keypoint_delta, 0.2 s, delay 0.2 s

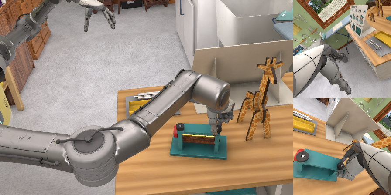R 173 649 778, 0 100 0, 50 0 87, 18, tips 15 27 134, 16 75 136, 7 47 80, -11 43 72. L -256 492 1343, 0 100 0, -98 0 -17, 104, tips 9 10 133, 25 -112 135, 6 -113 135, -11 -113 131. Camera 758, -5 55 83, 100 8 0

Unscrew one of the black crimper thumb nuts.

R500501500508500514491501484t501504500i501491500m500500500r500500500 L500500500500500500500500500
